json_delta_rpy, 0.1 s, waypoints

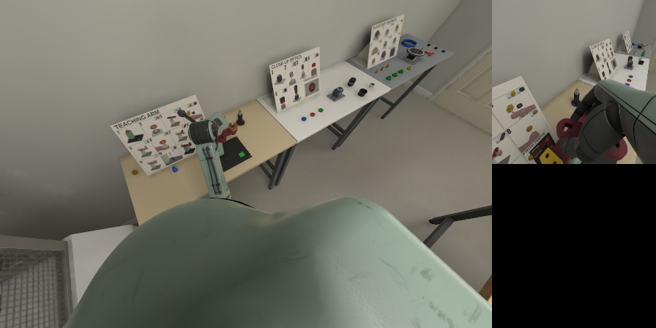R 620 -192 247, 52 16 -84, 29 -96 -1, 19, tips 21 29 148, 21 81 150, 8 54 76, -13 52 68. Base. Head -34 60. Camera 85 -37 830, 41 -28 -87, -56 -83 0

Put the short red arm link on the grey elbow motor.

{"arm": {"position": {"x": 1.9, "y": -74.6, "z": -1.6}, "rotation": {"roll": -0.2, "pitch": 0.1, "yaw": -11.4}, "grip": 0.04, "thumb": {"thumb_x": 3.4, "thumb_y": 30.1, "thumb_z": -9.1}, "index": {"index_x": 4.0, "index_y": -28.4, "index_z": -9.9}, "middle": {"middle_x": 0.0, "middle_y": -1.0, "middle_z": 0.5}, "ring": {"ring_x": 0.0, "ring_y": 0.1, "ring_z": 0.0}}, "head": {"pan": 0.1, "tilt": 0.0}}
